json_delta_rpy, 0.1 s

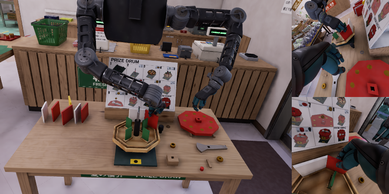R 318 127 937, -21 -20 -96, -69 72 0, 3, tips 15 37 125, 24 55 126, 6 55 125, -11 43 56. L 282 388 972, 0 0 -100, -48 88 0, 16, tips 15 -31 124, 24 -62 125, 6 -62 125, -10 -40 66. Base. Camera 1208 -11 1516, -88 9 -47, 5 99 10

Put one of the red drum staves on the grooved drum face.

{"right": {"grip": 0.02, "thumb": {"thumb_x": 0.0, "thumb_y": -9.2, "thumb_z": 2.5}, "index": {"index_x": 0.7, "index_y": 5.4, "index_z": 1.9}, "middle": {"middle_x": 0.1, "middle_y": 4.5, "middle_z": 1.9}}}
